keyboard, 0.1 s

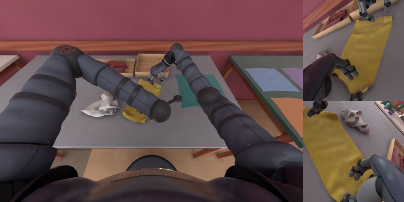R 33 479 498, -2 100 0, -97 -2 -24, 35, tips 15 23 124, 24 72 125, 6 72 125, -10 40 66, -21 39 59. L -19 474 263, -2 100 2, 53 3 -85, 32, tips 15 -23 124, 24 -70 126, 6 -71 126, -10 -40 66, -21 -39 59. Base. Head 0 54. Camera 522, 0 81 58, 100 0 0

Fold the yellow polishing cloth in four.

R> f4 L> f4 s1 x1
